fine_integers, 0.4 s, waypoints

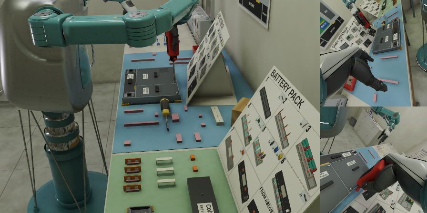R 491 16 195, -3 8 -100, -32 94 8, 35, tips 21 13 125, 20 63 125, 3 62 125. L 323 370 168, 0 0 -100, -63 78 0, 61, tips 15 6 124, 15 -96 127, 6 -43 74. Base. Camera 402 -1372 624, 2 89 -45, 100 -4 -5
49113,1619,19543,5019,-30811,-1291,3473,2093,1304,12450,1992,6340,12535,313,6214,12487,32306,36954,16848,10415,-29616,-1,6054,1485,605,12431,1527,-9554,12666,622,-4343,7419,0,0,0

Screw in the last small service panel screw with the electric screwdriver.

49034,1682,19743,5153,-30785,-1290,1988,1893,5703,11050,1997,3439,11236,439,4824,11815,32297,36963,16865,10417,-29616,-6,6063,1483,601,12432,1494,-9911,12552,622,-4329,7433,-8,7,2
